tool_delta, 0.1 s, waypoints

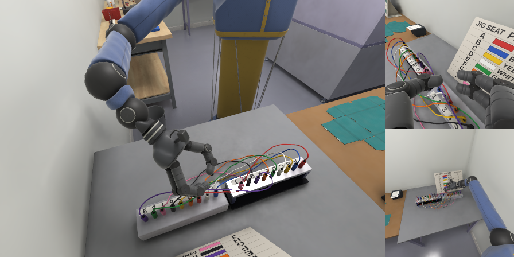R 19 439 214, 69 61 -39, -48 -2 -87, 27, tips 0 -25 159, 15 23 160, -15 24 160. Base. Camera 652, -4 73 68, 100 5 0

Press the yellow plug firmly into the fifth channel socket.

R479516495512474477501t500499500i500501500m500501500 B500500500
